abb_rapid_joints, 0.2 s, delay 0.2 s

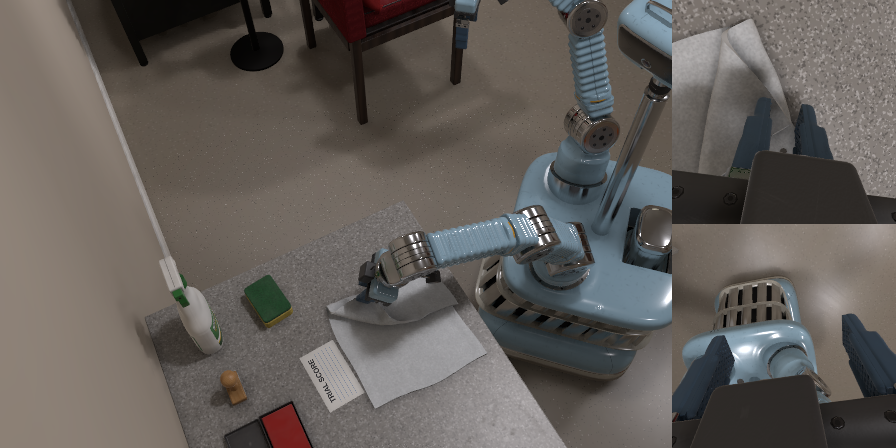R joints -32 13 -10 59 -18 115 16, 425 -202 961, 0 0 -100, 0 -100 0, 94. L joints 29 13 -10 40 5 95 -30, 440 570 942, 45 -2 -89, 16 -98 11, 23. Torso joints 254. Camera 166 1154 2188, 26 -48 -84, -94 -34 -10
T_ROB_R: MoveAbsJ [-31.9,12.8,-9.7,58.8,-18.1,115.2,15.5], vmax, fine, tool0;
T_ROB_R: g_MoveTo 94.0;
T_ROB_L: MoveAbsJ [29.1,12.6,-9.7,40.0,5.3,95.2,-30.4], vmax, fine, tool0;
T_ROB_L: g_MoveTo 23.2;
Set_torso [254.2];

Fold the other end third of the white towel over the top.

T_ROB_L: MoveAbsJ [28.2,12.8,-9.8,40.0,3.5,95.4,-30.3], vmax, fine, tool0;
T_ROB_L: g_MoveTo 21.0;
